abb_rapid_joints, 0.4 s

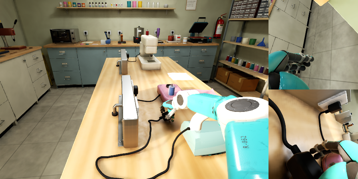R joints -51 95 33 55 108 -26 -19, 318 -548 32, 6 -23 -97, 93 -33 14, 51, tips 10 1 82, 16 61 82, 4 61 83, -6 27 44, -14 26 39. L joints 10 0 -51 131 -26 -108 38, 253 -13 -19, 0 0 -100, -100 0 0, 63, tips 10 8 81, 14 -69 82, 3 -70 83, -8 -70 80, -19 -69 68. Torso joints 323. Head -50 25. Camera 103 -74 386, 58 -69 -43, -77 -64 0
T_ROB_R: MoveAbsJ [-51.2,94.7,33.4,55.4,108.4,-25.9,-18.8], vmax, fine, tool0;
T_ROB_R: g_MoveTo 50.5;
T_ROB_R: Set_thumb [9.9,0.7,81.8];
T_ROB_R: Set_index [15.7,61.0,82.4];
T_ROB_R: Set_middle [3.6,61.3,82.8];
T_ROB_R: Set_ring [-6.1,26.8,43.7];
T_ROB_R: Set_little [-14.3,26.0,39.1];
T_ROB_L: MoveAbsJ [10.2,-0.4,-51.1,131.2,-26.2,-107.7,37.6], vmax, fine, tool0;
T_ROB_L: g_MoveTo 63.4;
T_ROB_L: Set_thumb [9.9,7.6,81.3];
T_ROB_L: Set_index [13.9,-69.4,82.1];
T_ROB_L: Set_middle [2.7,-69.7,82.7];
T_ROB_L: Set_ring [-8.3,-70.3,80.2];
T_ROB_L: Set_little [-18.6,-68.6,67.6];
Set_torso [323.0];
Set_head [-50.1,24.9];

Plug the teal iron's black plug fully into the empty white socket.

T_ROB_R: MoveAbsJ [-46.0,96.9,27.4,59.9,85.8,-28.8,5.3], vmax, fine, tool0;
T_ROB_R: g_MoveTo 50.7;
T_ROB_R: Set_thumb [9.8,0.7,81.8];
T_ROB_R: Set_index [15.8,60.7,82.4];
T_ROB_R: Set_middle [3.6,61.4,82.9];
T_ROB_R: Set_ring [-6.1,26.9,43.8];
T_ROB_R: Set_little [-14.2,26.2,38.6];
Set_head [-50.1,25.0];
